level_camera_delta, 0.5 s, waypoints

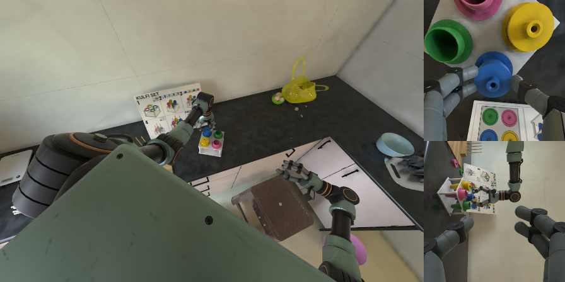R 311 586 236, -85 0 53, 0 -100 0, 52, tips 0 -35 146, 12 34 147, -12 34 147. L -33 711 544, 0 100 -1, -93 0 -37, 39, tips 0 28 145, 12 -28 146, -12 -30 146. Base. Head 32 57. Camera 837, 0 84 54, 100 0 0

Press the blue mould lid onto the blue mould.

R500500500500500500501t500500500i500500500m500500500 L500503500500500500485t500483495i500514497m500513497 B500500500
